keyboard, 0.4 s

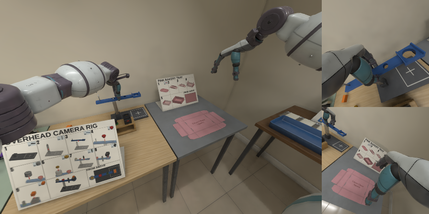R 350 178 607, 0 100 0, -42 0 91, 119, tips 21 -13 152, 30 130 154, 6 130 155. L -324 396 740, 0 100 -1, 42 -1 -91, 26, tips 21 -34 153, 29 -81 154, 6 -82 155. Base. Head -25 33. Camera 1424, 0 55 83, 100 0 0

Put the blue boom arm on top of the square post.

L> f5 w1 i1 x15
